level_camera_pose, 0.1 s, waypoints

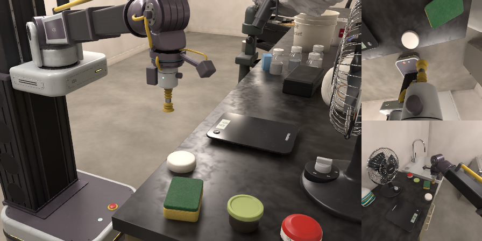R -24 290 653, 0 100 0, -42 0 -91, 40. Camera 446, 0 43 90, 100 -1 0
R494573413500600500458500409040

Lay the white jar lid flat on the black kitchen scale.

R500588420500600500458500409040
